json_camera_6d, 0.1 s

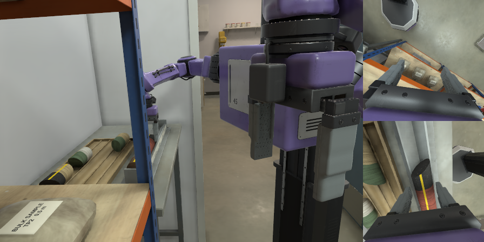R -133 65 1001, 5 96 27, 100 -3 -8, 62. L 123 49 294, 5 96 27, 33 24 -91, 94. Base. Camera 403, -5 -96 -27
{"right": {"position": [-0.133, 0.065, 1.001], "rotation": [0.071, -0.269, 0.961, 0.996, -0.031, -0.083], "gripper": 0.062}, "left": {"position": [0.123, 0.049, 0.294], "rotation": [0.943, -0.138, 0.303, 0.329, 0.238, -0.914], "gripper": 0.094}, "base": [0.000, 0.000, 0.000]}

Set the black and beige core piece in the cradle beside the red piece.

{"right": {"position": [-0.152, 0.042, 0.978], "rotation": [0.071, -0.266, 0.961, 0.997, -0.013, -0.078], "gripper": 0.062}, "left": {"position": [0.122, 0.049, 0.294], "rotation": [0.943, -0.138, 0.303, 0.329, 0.238, -0.914], "gripper": 0.094}, "base": [0.000, 0.000, 0.000]}
